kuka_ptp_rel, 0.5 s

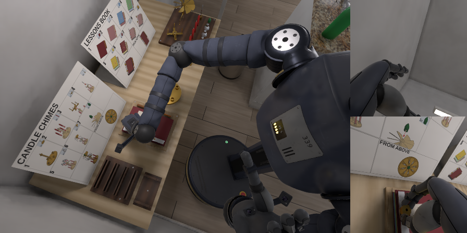R joints 57 31 -85 86 30 -95 122, 555 -221 54, 0 1 -100, 48 -88 0, 14, tips 13 32 124, 23 60 125, 6 61 125, -10 42 56, -22 42 51. L joints 8 7 -24 140 14 25 51, 319 83 620, 16 -70 70, -3 -71 -70, 96, tips 15 12 123, 21 -106 124, 4 -106 125, -13 -107 122, -28 -104 102. Torso joints 792. Camera 462 65 898, -12 -35 -93, -98 20 6

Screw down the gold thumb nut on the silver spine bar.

R: PTP_REL {A1 -1.48, A2 -16.23, A3 18.98, A4 -32.19, A5 9.47, A6 -17.50, A7 33.94}
R: GRIP(0.0)
R: SET_thumb({thumb_x 1.7, thumb_y -0.5, thumb_z 0.5})
L: PTP_REL {A1 -0.07, A2 0.05, A3 0.03, A4 0.04, A5 0.01, A6 0.06, A7 0.02}
